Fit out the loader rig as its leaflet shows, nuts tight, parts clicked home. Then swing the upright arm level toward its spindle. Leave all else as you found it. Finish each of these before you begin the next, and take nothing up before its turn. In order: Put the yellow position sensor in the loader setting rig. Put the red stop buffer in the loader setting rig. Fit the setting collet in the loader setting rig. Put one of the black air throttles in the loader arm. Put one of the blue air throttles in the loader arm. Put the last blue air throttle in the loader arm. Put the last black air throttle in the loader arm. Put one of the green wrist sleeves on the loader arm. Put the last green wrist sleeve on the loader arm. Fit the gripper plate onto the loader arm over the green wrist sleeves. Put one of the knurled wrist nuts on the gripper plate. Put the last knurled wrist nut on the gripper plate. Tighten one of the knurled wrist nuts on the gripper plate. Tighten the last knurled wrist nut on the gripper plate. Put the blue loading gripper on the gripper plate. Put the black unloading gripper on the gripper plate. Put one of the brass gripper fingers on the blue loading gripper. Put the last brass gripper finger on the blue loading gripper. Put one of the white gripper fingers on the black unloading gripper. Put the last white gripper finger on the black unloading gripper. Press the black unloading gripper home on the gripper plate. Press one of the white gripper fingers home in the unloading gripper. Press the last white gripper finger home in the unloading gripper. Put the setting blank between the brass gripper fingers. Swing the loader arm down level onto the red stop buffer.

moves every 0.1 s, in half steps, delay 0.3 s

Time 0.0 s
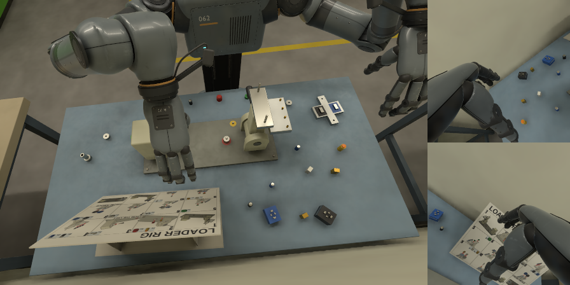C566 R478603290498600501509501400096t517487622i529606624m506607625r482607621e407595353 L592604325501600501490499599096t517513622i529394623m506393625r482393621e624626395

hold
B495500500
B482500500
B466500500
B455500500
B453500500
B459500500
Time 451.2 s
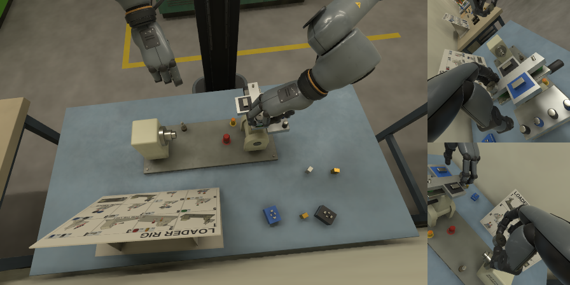C566 R466608343498600500534501406009t517528608i525562609m506545564r486543556e398520418 L532621320507600500599493510073t517495623i528405624m506406625r487460567e599572396

hold
hold
hold
hold
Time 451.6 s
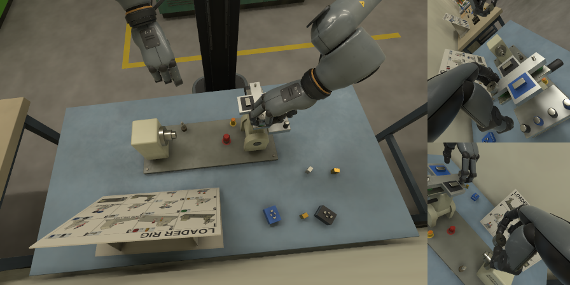C566 R466608343498600500534501406009t517528608i525562609m506545564r486543556e398520418 L534621320507600499599494510073t517495623i528405624m506406625r487460567e599572397

hold
L509502505
L511502504
L513502505
L515502506
L515502506
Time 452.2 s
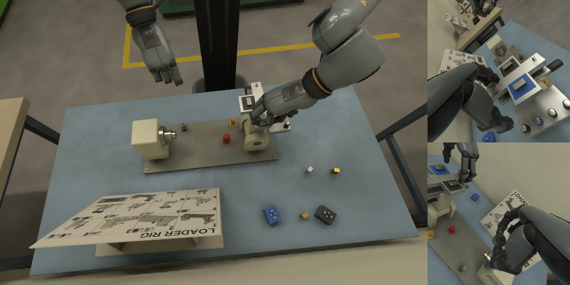C566 R466608343498600500534501406009t518528608i525563609m506545564r486543556e398520418 L534621320506600499599494510072t517495623i528405624m506407625r487460567e599572397

L515502506
hold
L513504505
L515504506
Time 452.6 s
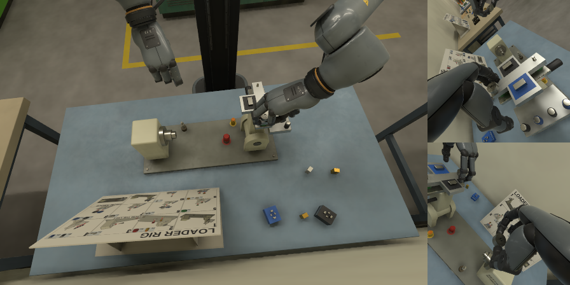C566 R466608343498600500534501406009t518528608i525563609m506545564r486543556e398520418 L535621320506600499599494510073t517495623i528405624m506407625r487460567e600572397

L515504506
L515504506
hold
L510504506
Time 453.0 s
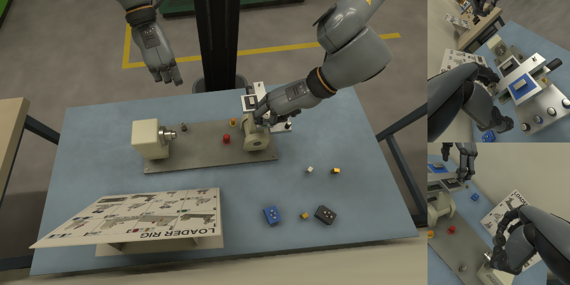C566 R466608343498600500534501406009t518528608i525563609m506545564r486543556e398520418 L536621320506600499599494510073t517495623i528405624m506406625r487460567e600572397

Lm500506500
hold
L509504505m500506500
L506504506
L501504505
L495504504
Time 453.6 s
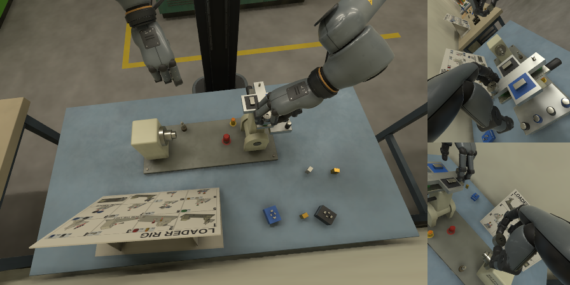C566 R466608343498600500534501406009t518528608i525563609m506545564r486543556e398520418 L536621320506600499599494511074t517495623i528404624m506406624r487460567e600572398

L491504504m500504500
L489504503
L489500503i500503500
L488492500
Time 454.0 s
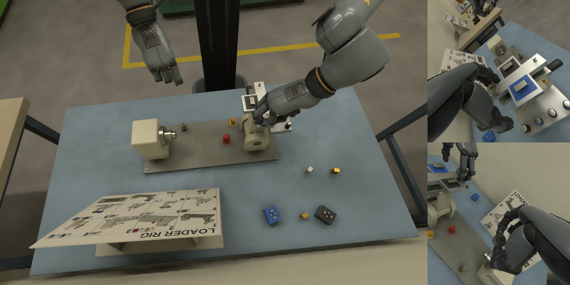C566 R466608343498600500534501406009t518528608i525563609m506545564r486543556e398520418 L535621320506600500599494511070t517495623i528408625m506410624r487460567e599573397

R499500502 L488484500
R497500501 L491478499
L494476499500496500500
L495480497499486502500e509486505
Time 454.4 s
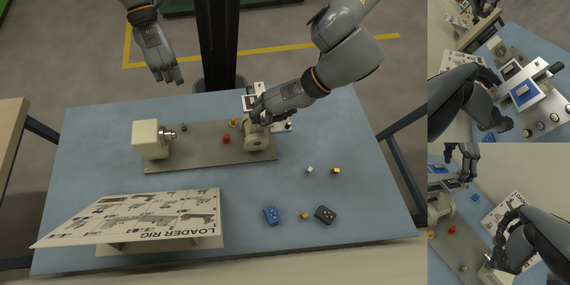C566 R467607343498600500535501406009t518528608i525563609m506545564r486543556e398521418 L532619320507600500599493510067t517495623i527411625m506411624r487460567e598572396

L497486498498478503500
R502498501 L498492499499472506500
L497492498498468508500
L497494498498466508500
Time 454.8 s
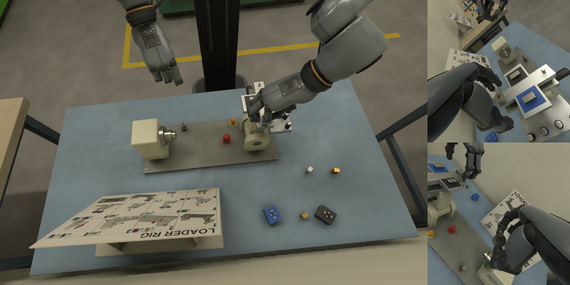C566 R466608343498600500535501406009t518528608i525563609m506545564r486543556e398521419 L531615319506600500598494519067t517495623i527411625m506411624r487460567e600570397

R502500501 L497494498499466506500
L497494498499466506500
L497496498497470505500
L498498499497478505500
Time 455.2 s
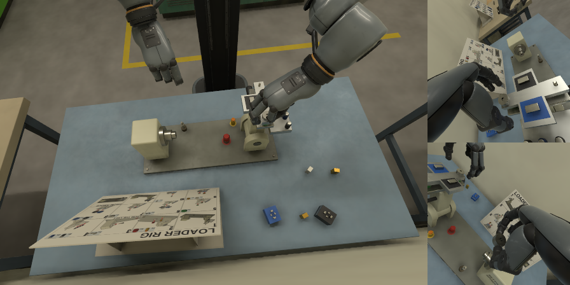C566 R466607343498600500534501406009t518528608i525563609m506545564r486543556e398521419 L530614319501600500592499540067t517495623i527411625m506411624r487460567e603570399

L497498501498486503500
L498498499
Le500494500
hold
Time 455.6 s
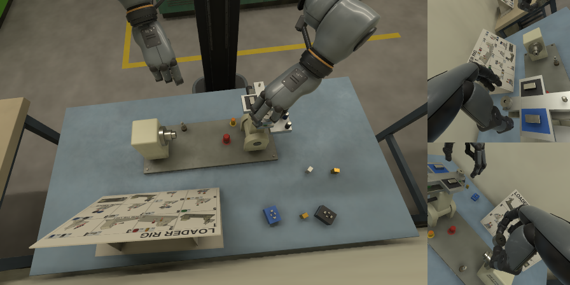C566 R467607343498600500534501406009t518528608i525563609m506545564r486543556e398521418 L530613319497600498581503558067t517495623i527411625m506411624r487460567e607569403

R500500500
Lt500501500i500499500m500501500
Lt500505501i500495501m500512498
Lt500511500i501489500m500530483
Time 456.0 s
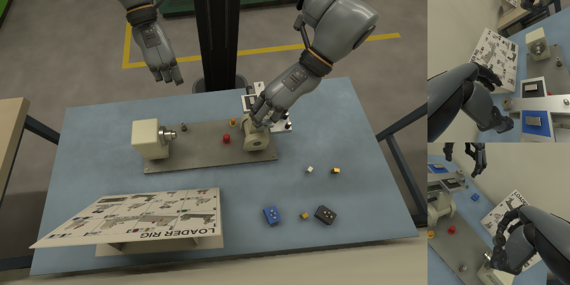C566 R466608343498600500534501406009t518528608i525563609m506545564r486543556e398520418 L529613318497600498581503559067t517495623i527411625m506411624r487460567e607568403

Lt500514499i501488500m500541462
Lt500512498i501489498m500530457
hold
hold
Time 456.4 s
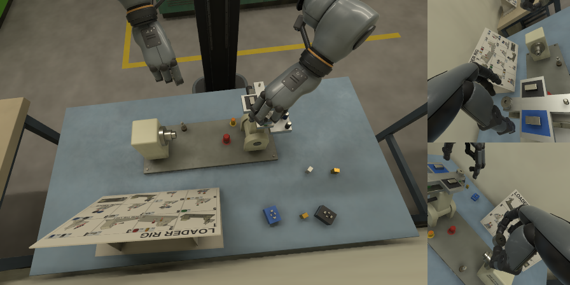C566 R467607343498600500534501406009t518528608i525563609m506545564r486543556e398520418 L530613318497600498581503559067t516506623i528400625m506443606r487460567e607568403

Lm500501496
hold
hold
hold
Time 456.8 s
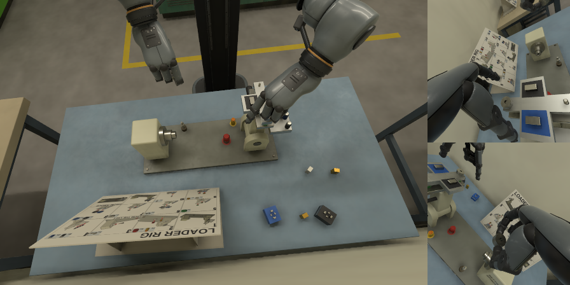C566 R467607343498600500534501406009t518528608i525563609m506545564r486543556e398520418 L529613318497600498581503559071t516512622i529394623m506456575r487460567e607568403

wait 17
Lt500489502i499510502
L500500500t500483502i498516502
L500504500t500484501i498515501
L498506499t500488500i499511500
L498508499t500489500i499510500
L500510500t500491500i499511500
L502512501i499511500
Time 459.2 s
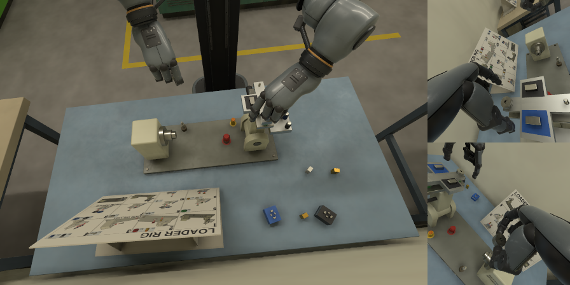C566 R467607343498600500534501406009t518528608i525563609m506545564r486543556e398520418 L529614318497600498581503559046t516496624i527411625m506456575r487460567e606569403

L502512501i499505500
L500512500i499504500
L500512500t500498500
L500510500t500497500
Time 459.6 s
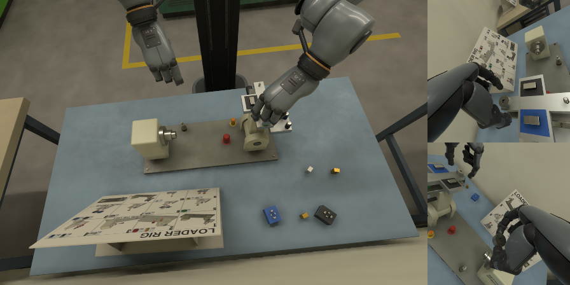C566 R467607343498600500534501406009t518528608i525563609m506545564r486543556e398520418 L529616318497600498581503558029t517486624i526424625m506456575r487460567e606570403

L500506500t500499500i500502500
L500502500t501494499i500506498m500500498r500500499
Lt500498500i500499500m500500499r500499500
Rt500505498i500495498 Li500498500
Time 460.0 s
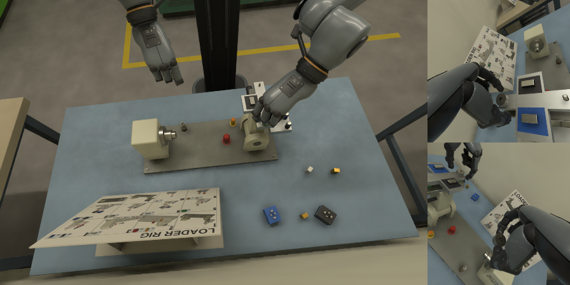C566 R467607343498600500534501406009t518528608i525563609m506545564r486543556e398520418 L529618318497600498581503558026t517484624i526426625m506456575r487460567e606571403

Lm500500501r500500501
L500500500i500499500
hold
Lt500497500i500502500
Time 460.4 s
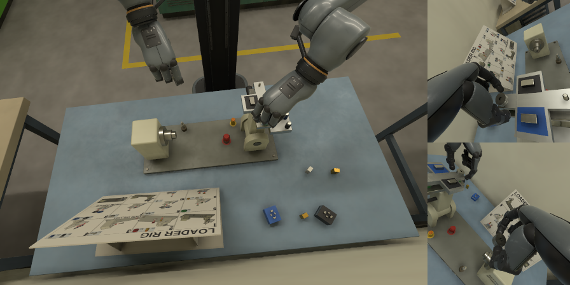C566 R467607343498600500534501406009t517528608i525563609m506545564r486543556e398520418 L529618318497600498581503559023t517481624i526427625m506456574r487459567e606571403

Lt500494500i500504500
Li500504500
Lt500495500i500505500
Lt500496500i500505500
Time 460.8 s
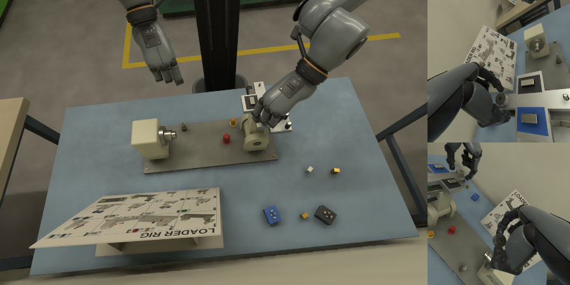C566 R467607343498600500534501406009t517528607i525563609m506545564r486543556e398520418 L529618318497600498581503559022t517480624i526427625m506456575r487460567e606571403

Lt500496500i500505500
Lt500496500i500505500
Lt500496500i500505500
Lt500495500i500506500
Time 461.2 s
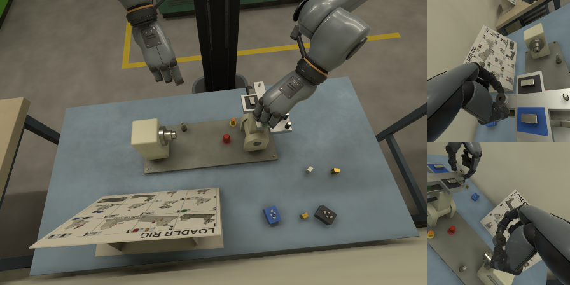C566 R467607343498600500534501406009t517528607i525563609m506545564r486543556e398520418 L529618318497600498581503559013t517474624i525434625m506456575r487460567e606571403

Lt500495500i500501500
Lt500495500
Lt500494499
Lt500496500
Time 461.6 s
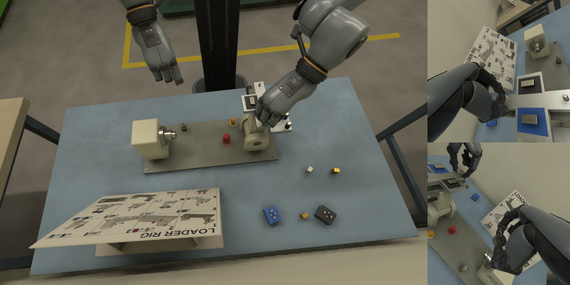C566 R467607343498600500534500406009t517528607i525563609m506545564r486543556e398520418 L529618318497600498581504558007t517470624i525437625m506456575r487460567e606571403

Lt501495498i500506498m500500499r500500499
Lt501494498i499507498m500500497r500500497
Lt501493498i499508498
Lm500500497r500500497
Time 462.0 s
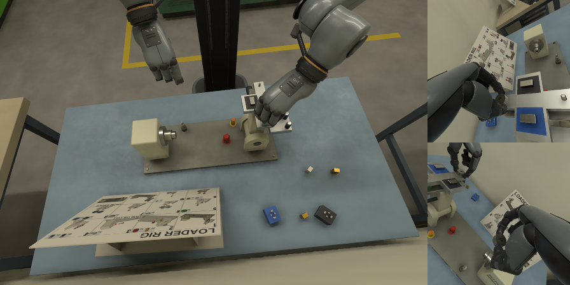C566 R467607344498600500534500406009t517528607i525563609m506545564r486543556e398520418 L529618319497600497581504558004t516468624i525437625m506456575r487460567e606571403

Lt501492498m500500497r500500497
Li499508498m500500497r500500497
Lt501491497i499509497m500500497r500500497
Lm500500497r500500497
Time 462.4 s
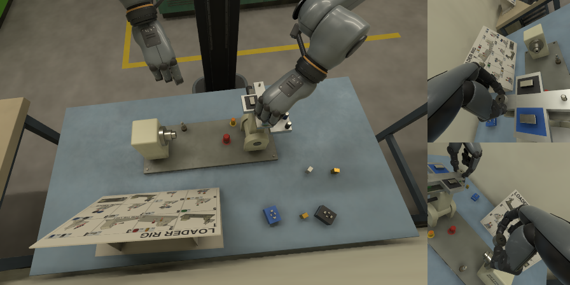C566 R466607344498600500534500406009t517528607i525563609m506545564r486543556e398520418 L529618319497600498581503558003t516467623i525439625m506456571r487460563e606571403

Lt502490498m500500497
Lm500500497r500499497
Lm500500497
L501504494500500500500m500499498
Lm500499498r500499499
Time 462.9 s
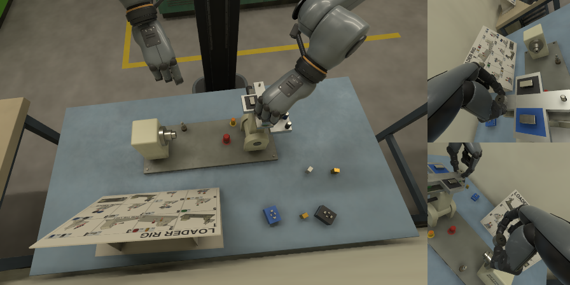C566 R466607344498600500534500406009t517528607i525563609m506545564r486543556e398520418 L529618319497600498581503558002t516467623i525440625m506456566r487459559e606571403

hold
Lr500499499
L503504495
Lt501499500i500499500m500501512r500502510
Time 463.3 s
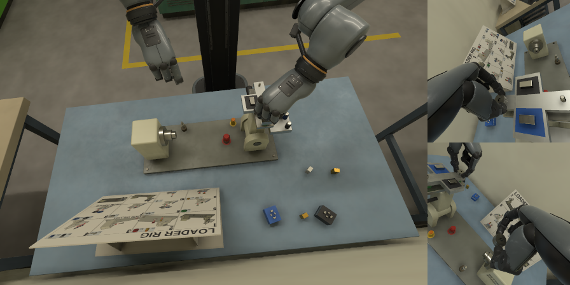C566 R466607344498600500534500406009t517528607i525563609m506545564r486543556e398520418 L529618319498600499581503559003t516467624i525440625m506455563r487458557e606571403

L503504495500500500500t502494499i500502500m500501511
Lt502491498i500505499m500500505r500501505
Lt501488497i499508498m500500497r500500497
Li500507498m500500497r500500497
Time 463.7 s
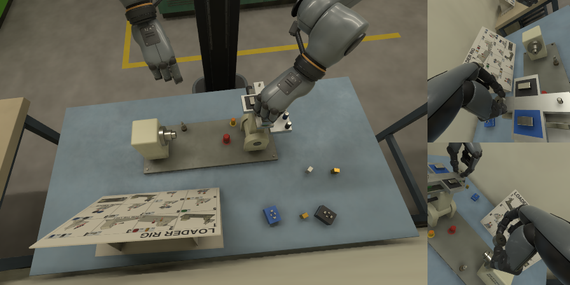C566 R466607344498600499534500406009t517528607i525563609m506545564r486543556e398520418 L528617320497600499581503558003t517468624i525440624m506457572r487460564e606571403

Lm500500497r500500497
Lt500490497i499507498m500500497r500500497
Rt502505498 Lm500500497
Lm500500497r500499497
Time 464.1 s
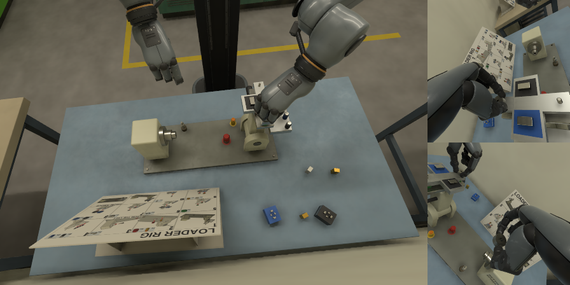C566 R466607344498600499534500406009t517528607i525563609m506545564r486543556e398520418 L528617320497600499581503558000t518465623i524445624m506456570r487460562e606571403

R501502494 L504504493500500500500m500500497
Lt499492498
Lm500499498r500499499
Li500502499
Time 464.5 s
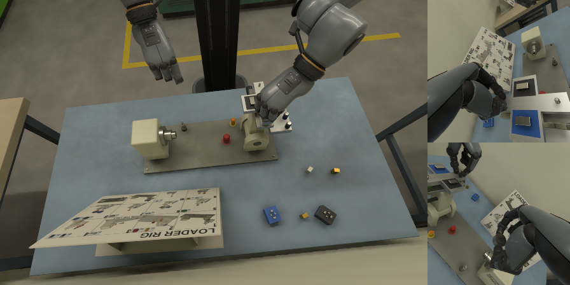C566 R466607344498600499534500406009t517528607i525563609m506545564r486543556e398520418 L528618321497600500582503558000t518462623i524447623m506456566r487459558e606571403

L503502490t499494498r500499499
Lt498502500i500495501m500500503r500500502
Lt498512501i501485502m500500506r500502506
Lt498519501i502479502m500501510r500502507
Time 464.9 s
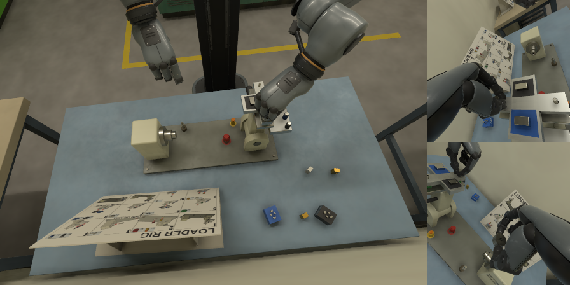C566 R466607344498600499534500406009t517528607i525563609m506545564r486543556e398520418 L528618321497600500581503558000t519461623i524449622m506455564r487458557e607571403

Lr500502507
Li501491501m500500505r500500505
hold
hold
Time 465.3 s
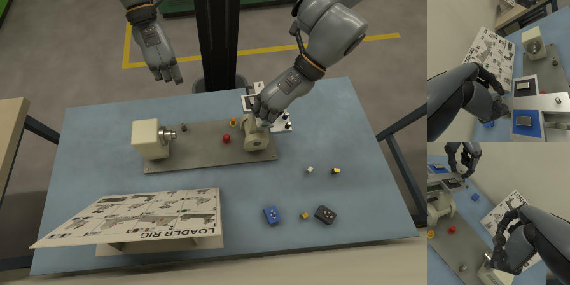C566 R466607343498600500534500406009t517528607i525563609m506545564r486543556e398520418 L528618320497600500581502558017t517477624i526430624m506456573r487460564e606571403

Lt500501500
hold
hold
hold
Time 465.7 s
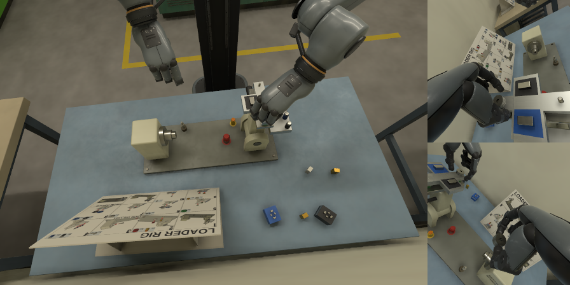C566 R466607343498600500534500406009t517528607i525563609m506545564r486543556e398520418 L528618320497600499581503558022t517480624i526427625m506456575r487460567e606571403

hold
hold
hold
L501500498
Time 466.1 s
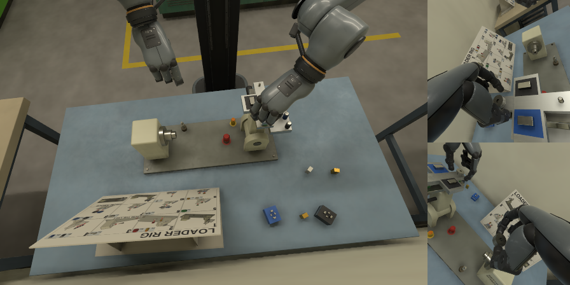C566 R467607343498600500534501406009t517528607i525563609m506545564r486543556e398520418 L528618320497600500581503558022t517480624i526427625m506456575r487460567e606571403

L504502493498500499500
L507502488
L506500490498502499500
L504498493497504501500
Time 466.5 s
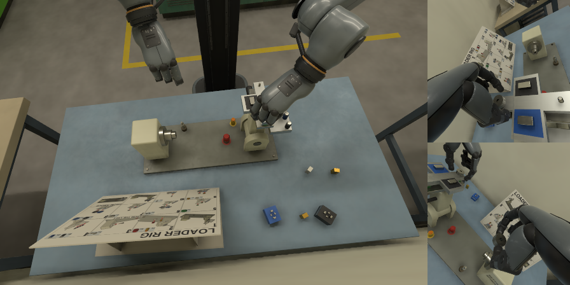C566 R467607343498600500534501406009t517528607i525563609m506545564r486543556e398520418 L529618319497600499581503558022t517480624i526427625m506456575r487460567e606571403

L503498495
L502500497498502499500
L502500497498504499500
hold
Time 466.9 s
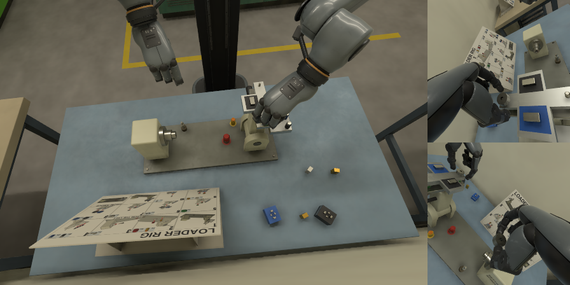C566 R467607343498600500534501406009t517528607i525563609m506545564r486543556e398520418 L530618317497600498582504556022t517480624i526427625m506456575r487460567e606571402

hold
hold
hold
L499498502
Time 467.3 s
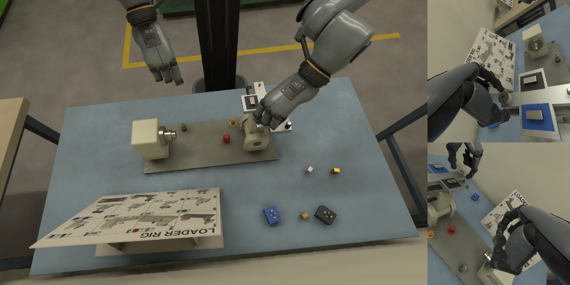C566 R467607343498600500534501406009t517528607i525563609m506545564r486543556e398520418 L530618317497600497583504555022t517480624i526427625m506456575r487460567e606571402

L498496503
L497496505503502499500
L497496505
L496498502
L498498503
hold
